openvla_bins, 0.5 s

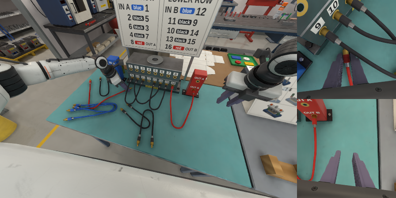R 341 13 445, 13 39 91, 90 34 -27, 30. L -146 -72 694, 35 42 84, 48 69 -54, 19. Base. Head 10 52. Camera 1367, 0 -62 -79

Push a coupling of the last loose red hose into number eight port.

128 128 128 128 128 128 60 128 128 128 128 128 128 0 128 128 128 128 128
